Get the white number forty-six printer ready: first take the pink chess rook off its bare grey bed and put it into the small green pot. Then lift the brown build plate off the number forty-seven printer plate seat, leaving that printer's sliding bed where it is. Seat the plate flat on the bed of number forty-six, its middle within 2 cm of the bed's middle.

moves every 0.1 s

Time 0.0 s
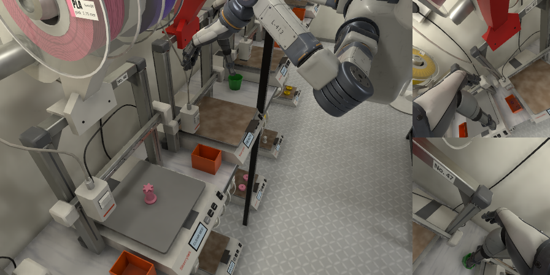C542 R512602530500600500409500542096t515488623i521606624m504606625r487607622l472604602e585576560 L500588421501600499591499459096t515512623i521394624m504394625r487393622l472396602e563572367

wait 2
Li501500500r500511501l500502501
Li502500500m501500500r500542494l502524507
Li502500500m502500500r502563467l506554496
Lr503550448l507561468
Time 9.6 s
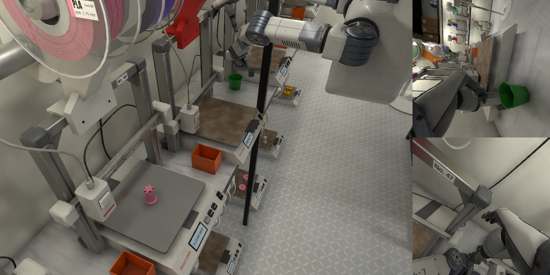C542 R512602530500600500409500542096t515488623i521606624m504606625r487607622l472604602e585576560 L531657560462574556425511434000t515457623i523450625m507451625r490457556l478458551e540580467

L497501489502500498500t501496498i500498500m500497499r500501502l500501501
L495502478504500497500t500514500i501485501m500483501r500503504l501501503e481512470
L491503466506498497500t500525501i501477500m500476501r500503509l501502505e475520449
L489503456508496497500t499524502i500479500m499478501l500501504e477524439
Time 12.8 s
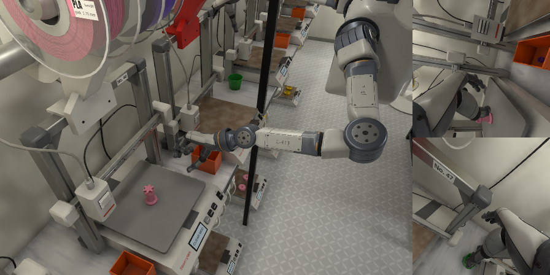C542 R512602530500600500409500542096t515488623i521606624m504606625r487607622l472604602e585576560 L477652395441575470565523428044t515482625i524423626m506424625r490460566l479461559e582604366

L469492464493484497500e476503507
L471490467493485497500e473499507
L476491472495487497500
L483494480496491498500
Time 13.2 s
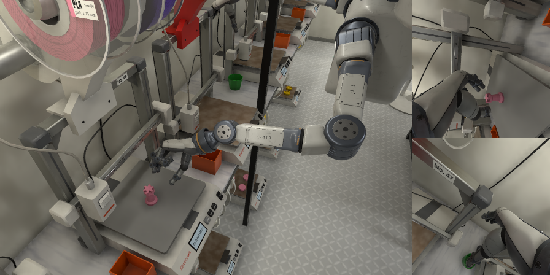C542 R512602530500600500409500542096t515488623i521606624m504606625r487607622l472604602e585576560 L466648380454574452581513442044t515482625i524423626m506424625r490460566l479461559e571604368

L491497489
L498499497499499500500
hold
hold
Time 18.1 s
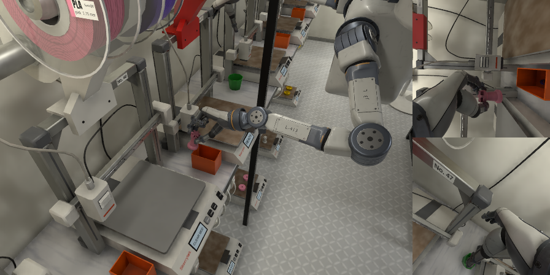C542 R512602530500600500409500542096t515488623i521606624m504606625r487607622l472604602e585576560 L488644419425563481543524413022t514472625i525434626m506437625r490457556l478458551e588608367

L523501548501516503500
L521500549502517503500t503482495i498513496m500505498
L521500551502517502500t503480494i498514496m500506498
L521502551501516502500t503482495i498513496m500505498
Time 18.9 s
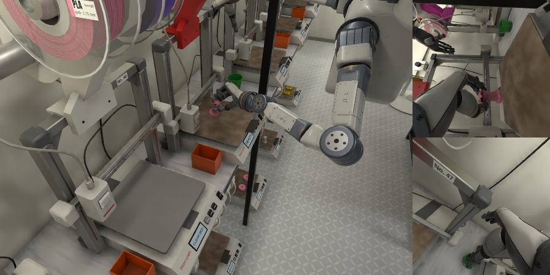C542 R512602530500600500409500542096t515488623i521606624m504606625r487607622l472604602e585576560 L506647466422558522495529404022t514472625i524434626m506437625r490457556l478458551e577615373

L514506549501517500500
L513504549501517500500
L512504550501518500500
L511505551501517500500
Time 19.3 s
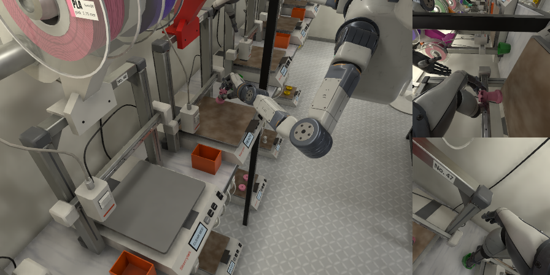C542 R512602530500600500409500542096t515488623i521606624m504606625r487607622l472604602e585576560 L512649488429557542471530409022t514472625i524434626m506437625r490457556l478458551e562616382

L511506553501517500500
L513506556500517500500
L513505555499516500500
L514505555498515499500
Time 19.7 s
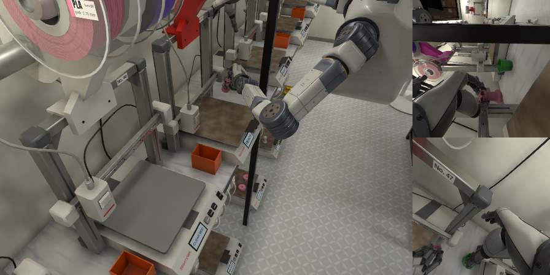C542 R512602530500600500409500542096t515488623i521606624m504606625r487607622l472604602e585576560 L518651513441557557450529419022t514472625i524434626m506437625r490457556l478458551e545614398

L513505555496514499500
L511505554495513499500
L512504555493513499500
L514503553492512499500
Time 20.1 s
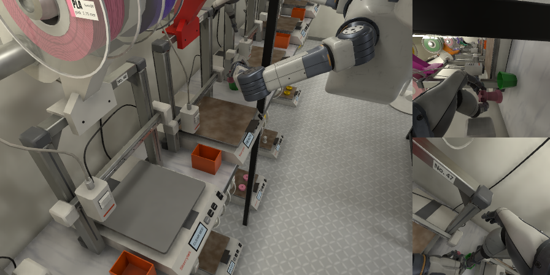C542 R512602530500600500409500542096t515488623i521606624m504606625r487607622l472604602e585576560 L525654537454563562435523428022t514472625i524434626m506437625r490457556l478458551e531603424

L514503550491510500500
L514504548489509500500
L510504541490507500500
L508502532492505500500
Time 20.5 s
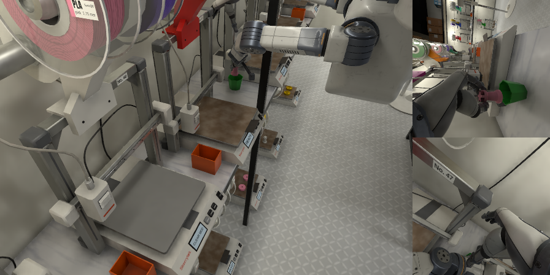C542 R512602530500600500409500542096t515488623i521606624m504606625r487607622l472604602e585576560 L530656556461571558426514434022t514472625i524434626m506437625r490457556l478458551e533583457

L507501519494503500500
L504500508t503483495i498513496m500504498
Lt503486497i498512497m500503499
hold
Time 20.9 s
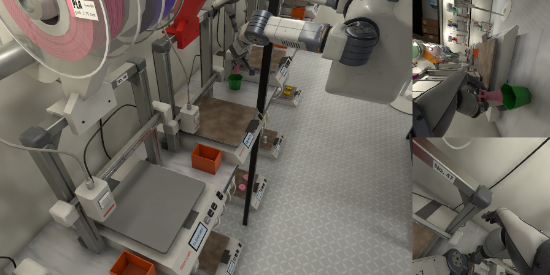C542 R512602530500600500409500542096t515488623i521606624m504606625r487607622l472604602e585576560 L532656559462574556425511435023t514473625i525434626m506437625r490457556l478458551e539580466

hold
L500508500e499511498
L500516499e499519496
L499522498e501523498
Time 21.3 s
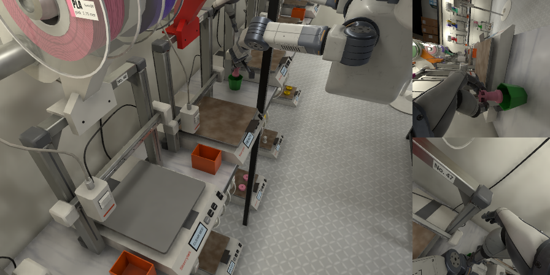C542 R512602530500600500409500542096t515488623i521606624m504606625r487607622l472604602e585576560 L532661559462574556425511435023t515473625i525434626m506437625r490457556l478458551e538584465

L500524499e504524499
L500525499e506525500
L499525499e508524501
L499521498e507520501
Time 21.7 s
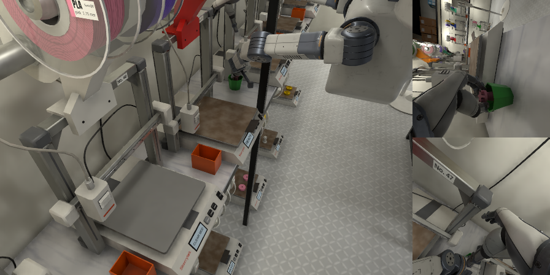C542 R512602530500600500409500542096t515488623i521606624m504606625r487607622l472604602e585576560 L531671559462574556425511435023t515473625i525434626m506437625r490457556l478458551e541594466

L499514498e504516499
L500508499e503509499
Le501503500
Lt503484496
Lt503483495i498513496m500504498
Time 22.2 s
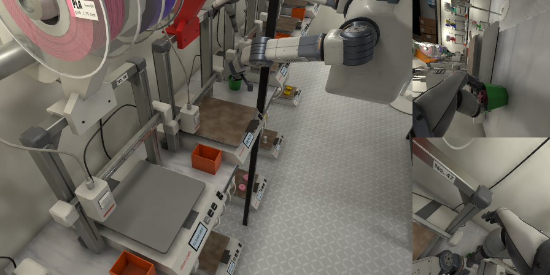C542 R512602530500600500409500542096t515488623i521606624m504606625r487607622l472604602e585576560 L531674558462574556425511435022t514472625i524434626m506437625r490457556l478458551e542598465

Lt503486497i499510498m500503499
Lt501495499i500503499m500501499
Lt500501500i500499500m500499500
Lt500504500i500497500m500497500
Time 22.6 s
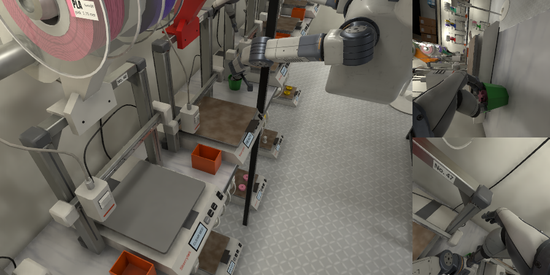C542 R512602530500600500409500542096t515488623i521606624m504606625r487607622l472604602e585576560 L531674558462574556425511435023t514473625i525433626m506436625r490457556l478458551e542598465

Lt500506500i500495500m500495500
Lt502506500i499494499m500493500r500502504l500502504
Lt502506500m500496500r500501503l500501503
Lt503506500i500495499r500502507l501502506
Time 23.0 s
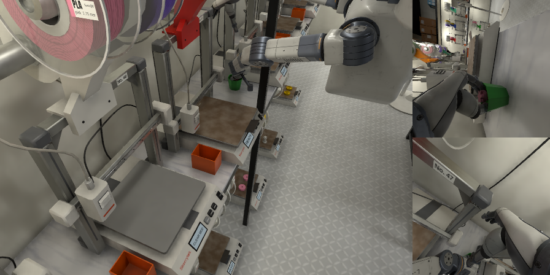C542 R512602530500600500409500542096t515488623i521606624m504606625r487607622l472604602e585576560 L531674558462574556425511435029t513474624i523431625m506429625r490458559l478460554e542598465

Lt503507500r500500504
Li501495500r500500504l500500503
Lt503508501r500500502l500500502
Lt503508501i501494501r500500502l500500502
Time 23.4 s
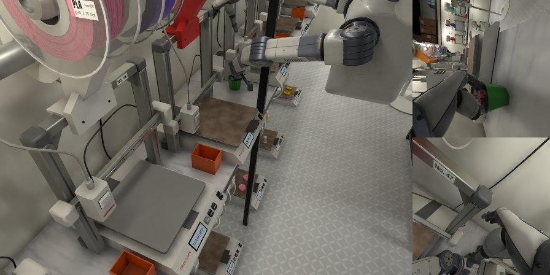C542 R512602530500600500409500542096t515488623i521606624m504606625r487607622l472604602e585576560 L531673558462574556425511435029t514474623i523431624m506429625r490459564l478460558e542598465

Lt502501501i501497501m500501500r500501502
L500502499500500500500t501496500i501500501m500503500r500501499l501500499
R500496500e500495500 L500498499t501493499i500501500m500504499r500500497l501500497e501497500
R500488500e500488500 L500490500t501496500m500502500e501489501
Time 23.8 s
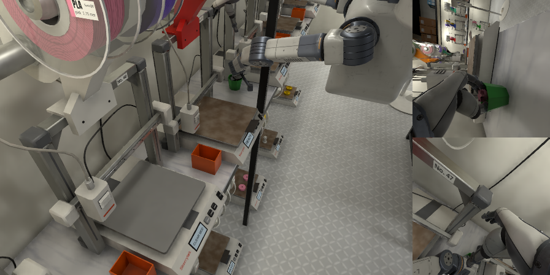C542 R512601530500600500409500542096t515488623i521606624m504606625r487607622l472604602e585575560 L531673558462574556425511435026t515472623i523430625m506432625r490460564l479461558e542598465

R500479500e500480500 L500480501t500498500i500503500m500501500r500500497l501500497e500480501
R500474500e499477499 L500475500t500501500i500502500r500500497l500500498e498475499
R500475500e499477499 L500475499r500499498l500499498e497475499
R500479500e500479500 L500478500i500502500r500499500l500499500e499478499
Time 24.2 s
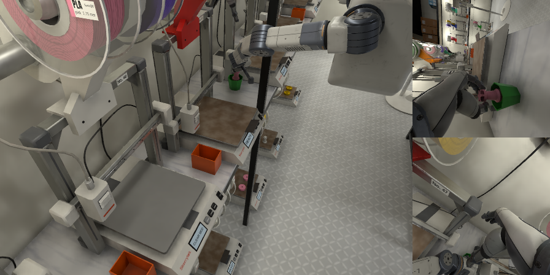C542 R512590530500600500409500542096t515488623i521606624m504606625r487607622l472604602e585566559 L531663558462573556425511435027t515473624i524430625m506433625r490459560l479460555e541588465

R500481500e500480500 L500480500t500499500e500480500
R500481500e500480500 L499481500t500500501r500500502l500500502e501481500
R500485500e501483501 L500485500m500499501e503484501
R500492500e501489501 L500492500r500501502l500501502e503491502
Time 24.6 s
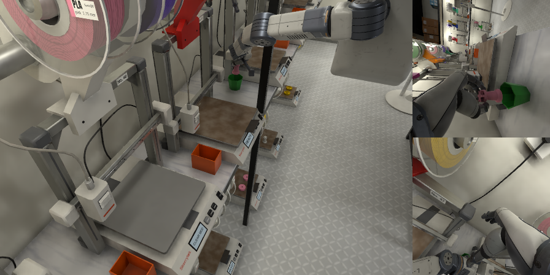C542 R512582530500600500409500542096t515488623i521606624m504606625r487607622l472604602e585557560 L531655558462573556425511435027t514474625i524431626m506433625r490459562l479460556e542580465

L500498500t501498500m500500501
Lm500501500r500500502
Ll500500501
hold
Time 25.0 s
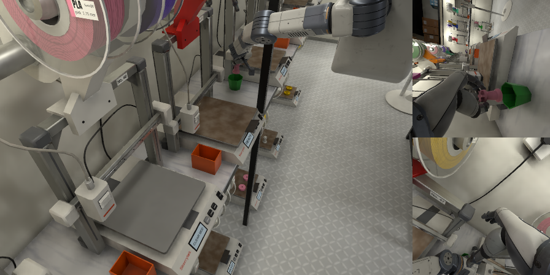C542 R512582530500600500409500542096t515488623i521606624m504606625r487607622l472604602e585557560 L531655558462574556425511435027t515474625i524431626m506433626r490459564l479461558e542579465

hold
R500503500 L500503500
R500511500e500511500 L500511500e501511500
R500520500e500519500 L501520500e501520500
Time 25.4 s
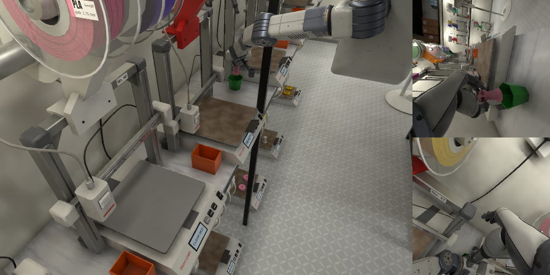C542 R512586530500600500409500542096t515488623i521606624m504606625r487607622l472604602e585558560 L531658558462574556425511435027t515474625i524431626m506433626r490459564l478461558e543581466

R500525500e500523500 L500525500e502525501
R500522500e500521500 L499522501e502522501
R500521500e500521500 L500520500r500501501e500521500
R500519500e500519500 L500519500e499519500
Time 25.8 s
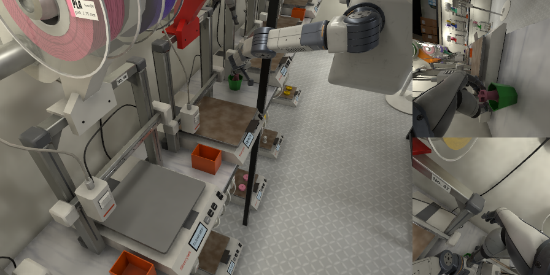C542 R512596530500600500409500542096t515488623i521606624m504606625r487607622l472604602e585568560 L531668558462574556425511435027t515474625i524431626m506433626r490460565l478461558e543591466

R500516500e499518499 L500516500e497516499
R500509500e499513499 L500509500e496510498
R500502500 L499502500e498503499
hold
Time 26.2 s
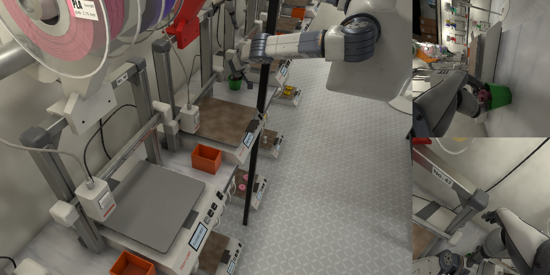C542 R512599530500600499409500542096t515488623i521606624m504606625r487607622l472604602e585573560 L531671558462573556425511435027t515474625i524431626m506433626r490460565l478461558e542596465

hold
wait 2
Lt500499500
Lt500501500i500499500
Lt500503500i500497500m500497500
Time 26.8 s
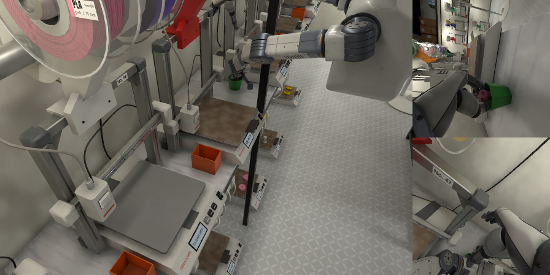C542 R512599530500600500409500542096t515488623i521606624m504606625r487607622l472604602e585573560 L531671558462573556425511435027t515474625i524431626m506433626r490460565l478461558e542596465

Lt500505500i500495500m500495500
Lt500506500m500494500
Ll500500501
Lr500500501
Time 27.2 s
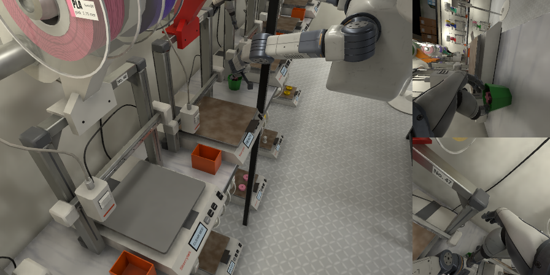C542 R512599530500600500409500542096t515488623i521606624m504606625r487607622l472604602e585573560 L531671558462573556425511435037t515479625i524427626m506427626r490460565l478461559e542596465

hold
L500501500
Lt501502500
Lt501503500
hold
Lt501503500
hold
Lt501503500
R500497500 L500498500
R500491500e500491500 L500491500i501498500e500491500
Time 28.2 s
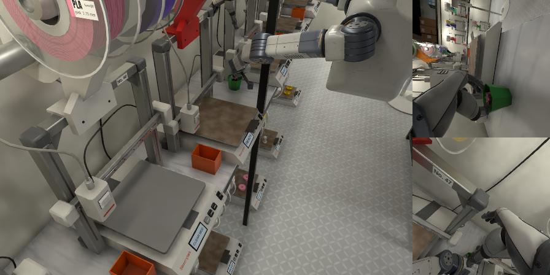C542 R512599530500600500409500542096t515488623i521606624m504606625r487607622l472604602e585573560 L531671558462574556425511435039t515480624i523427625m506426626r490460566l478461559e542596465

R500482500e500482500 L499482500t501503500e500482500
R500476500e500477500 L499475500t500499500i500500499e499476499
R500474500e499476499 L501474500i499501500e497474499
R500478500e499479499 L500477500e498478499
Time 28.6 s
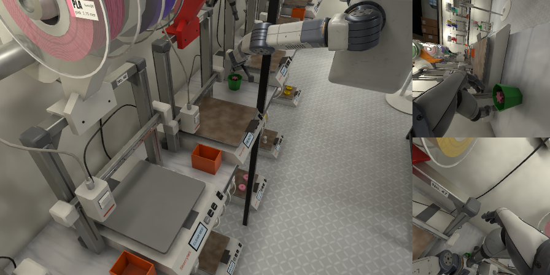C542 R512589530500600500409500542096t515488623i521606624m504606625r487607622l472604602e585564559 L531662558462573556425511435040t516481624i524426625m506426626r490460566l478461559e541586465

R500481500e500480500 L499480500e500480500
R500485500e501482501 L499485500e503484501
R500492500e501489501 L501492500e504491502
hold
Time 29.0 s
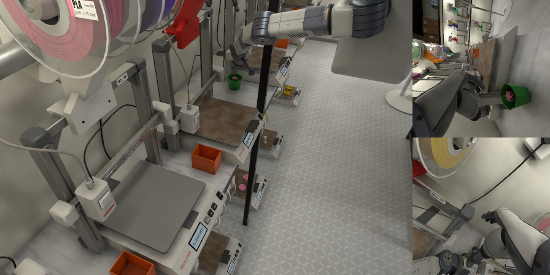C542 R512582530500600500409500542096t515488623i521606624m504606625r487607622l472604602e585557560 L531655558462574556425511435040t516481624i523426625m506426626r490460566l478461559e542579465

L500500500
hold
hold
L498500490499501503500t499497500i500503500m500503500
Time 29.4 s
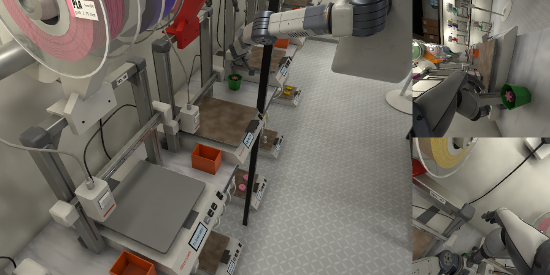C542 R512583530500600500409500542096t515488623i521606624m504606625r487607622l472604602e585557560 L531655558462573556425511435040t516481624i523426625m506426626r490460566l478461559e542579465

L496500478497502507500t500496500i500502500l501500500
L492499465495504511500t501487498i500507499m500507498r500499498l501500499
L492498456494505514500t500496499i500503499m500503499r499500500l501500500
L493497452493506515500t500490498i500506499m500506498r500500498l500500499
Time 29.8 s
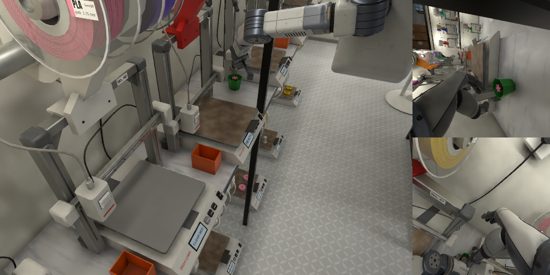C542 R512583530500600499409500542096t515488623i521606624m504606625r487607622l472604602e585557560 L528655544454570554421495438025t516472623i523432625m506432624r490460565l479461559e534574453

L494497451493506516500t499505501i500498501m500498501r500500501l500500501
L493499450492506516500m500497501
L494500449491506516500
L496501450491506516500
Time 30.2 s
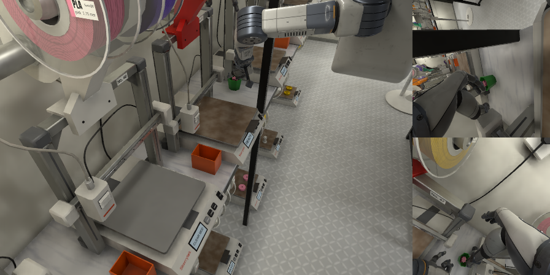C542 R512583530500600499409500542096t515488623i521606624m504606625r487607622l472604602e585557560 L525654523442564551420470448030t515476624i523430626m506430625r490460566l479461559e528567438

L500501450491506516500
L506500452491506516500
L511499454490506515500
L516497454490506515500e501498473
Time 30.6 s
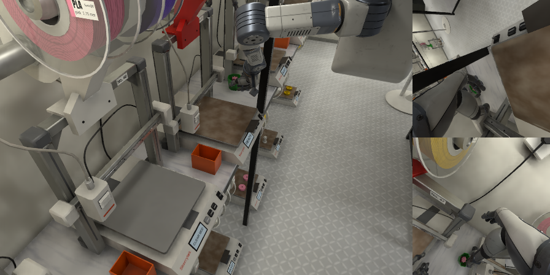C542 R512583530500600499409500542096t515488623i521606624m504606625r487607622l472604602e585557560 L527653501433555549426445461032t515476624i523430626m506430625r490460566l479461559e526562426

L520496453490506515500e503506465
L525498454489506515500e505514465
L527499455488506515500e508520469
L529501457489506514500e513528469
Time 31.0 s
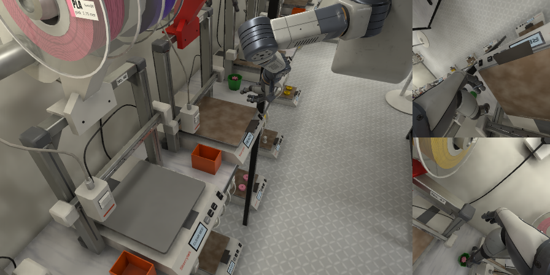C542 R512582530500600499409500542096t515488623i521606624m504606625r487607622l472604602e585557560 L536651481426547548438425477032t515476624i523430626m506430625r490460566l479461559e528567411

R500500500 L529503458489506514500e516532469
L525507460489505514500e519534473
L521511463489505515500e523535476
L514518465489505515500e526533477
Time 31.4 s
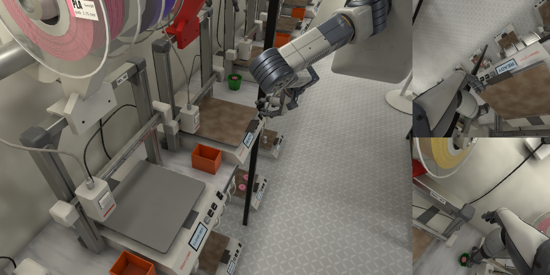C542 R512582530500600499409500542096t515488623i521606624m504606625r487607622l472604602e585557560 L547654464421538548454411495032t515476624i523430626m506430625r490460566l479461559e537581399

L508524466489505515500e527529479
L504526472491504512500e522522485
L501523480494503509500e517516491
L500513490497501505500e509509496
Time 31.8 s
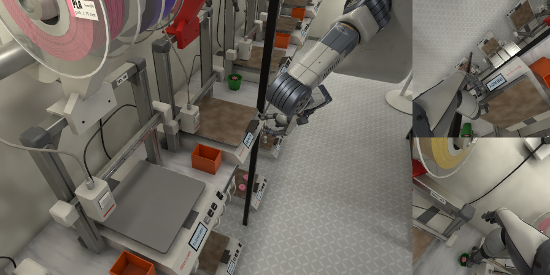C542 R512582530500600500409500542096t515488623i521606624m504606625r487607622l472604602e585557560 L549663452418529549472404510032t515476624i523430626m506430625r490460566l479461559e546591392

hold
hold
hold
L494503505t500497500i500502500m500501500e501501500
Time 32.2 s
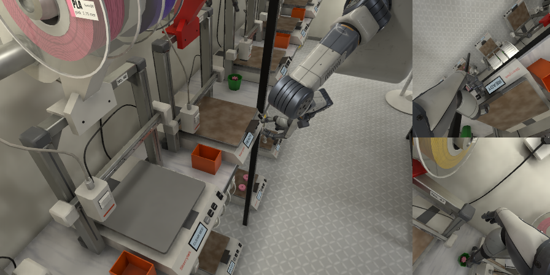C542 R512582530500600500409500542096t515488623i521606624m504606625r487607622l472604602e585557560 L549664451417528548473404511032t515476624i523430626m506430625r490460566l479461559e547592391

L488506509499500500500t501488497i500507498m500505498r500500498l500500499e501502500
L484507511t500496499i500503499m500502499r499500500l500501500
L482508512t501488497i500507498m500506498r500500498l500500498
L483507511t500502501i500499501m500499501r500500501l500500501
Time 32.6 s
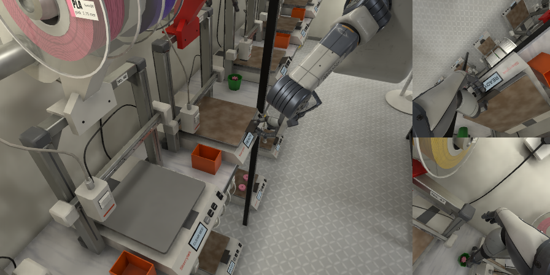C542 R512583530500600500409500542096t515488623i521606624m504606625r487607622l472604602e585557560 L541668456417529548474404511015t516466622i523437624m506435623r490460565l479461558e546593393

L487506509500500499500t501493499i500504500m500503500r500500498l500499499
L493504505t499507502i500496501m500497502r500500501l500500501
Li500498501m500499501r500500501
Lm500499501
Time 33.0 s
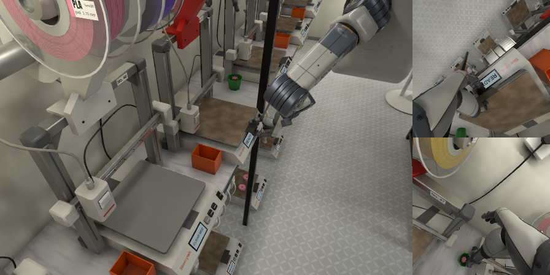C542 R512583530500600500409500542096t515488623i521606624m504606625r487607622l472604602e585557560 L539669458417529548473404512022t515471624i523434625m506433625r490460566l478461559e545593395

Lt500503501
Lt500496501i500506500m500505500
Lt500495500
Lt500494500i500507500m500505500
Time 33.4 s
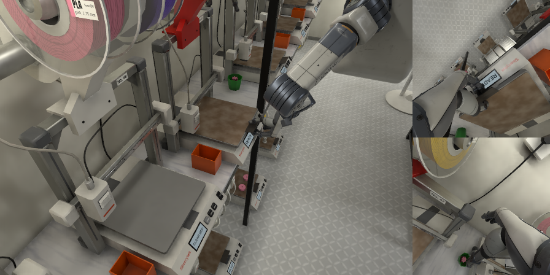C542 R512583530500600500409500542096t515488623i521606624m504606625r487607622l472604602e585557560 L539669458417529548473404512015t515468625i523439626m506438625r490460566l478461559e545593395

Lt500495500i500506500m500505500
Lt500496500i500506500m500505500
Lt500495500i500507500m500505500
Lt500495500i500506499m500505500
